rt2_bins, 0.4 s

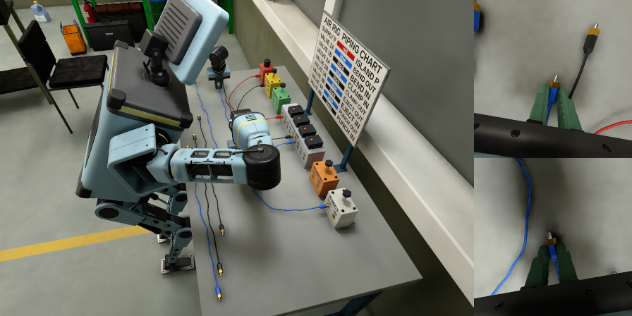R 387 -154 15, 0 -26 -97, -100 1 0, 14. L 394 428 14, 0 26 -96, 100 -1 0, 14. Base. Camera 191 -851 861, 16 66 -74, 97 -23 0

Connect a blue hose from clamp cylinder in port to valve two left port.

0 130 133 161 128 128 147 255 130 123 162 128 128 109 255 128 128 128
